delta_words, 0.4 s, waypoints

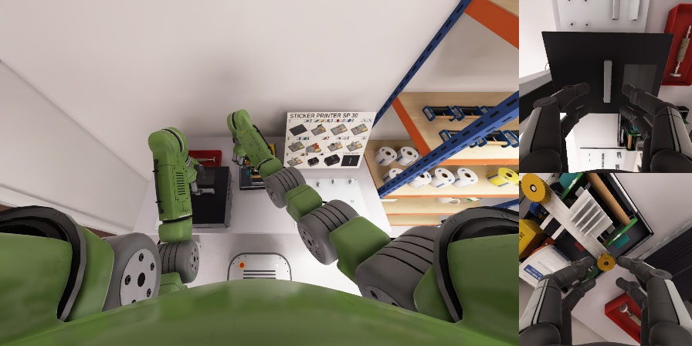R -72 713 481, 0 100 0, -61 0 -80, 32, tips 19 -24 147, 18 24 147, -18 24 147, -18 -24 147. L -251 625 309, 0 100 0, 0 0 100, 46, tips 18 31 147, 18 -31 147, -18 -31 146, -18 31 147. Base. Head 0 60. Camera 827, 0 87 50, 100 0 0

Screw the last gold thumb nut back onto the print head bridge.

R left 4 down 1 near 8 ccw 27 open 1t500500500i500500499m500500500r500500500 L right 0 open 1t500499500i500500499m500500500r500500500 B500500500
